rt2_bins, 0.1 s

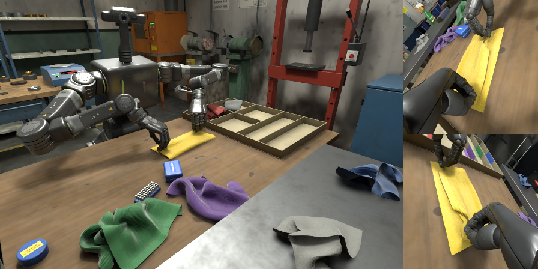R 425 -98 825, 3 4 -100, 68 73 5, 0, tips 17 51 120, 23 56 126, 3 56 126, -13 50 122, -27 52 110. L 405 125 827, 3 -4 -100, -68 73 -5, 0, tips 15 -50 120, 19 -56 125, 3 -54 124, -13 -51 122, -28 -53 109. Base. Camera 1161 -597 1272, -64 65 -42, 72 70 -2

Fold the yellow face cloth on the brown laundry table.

0 128 128 131 128 128 128 255 128 128 128 128 128 128 128 128 128 128 128 128 128 128 128 128 128 131 128 128 128 255 128 128 128 128 128 128 128 128 128 128 128 128 128 128 128 128 128 128
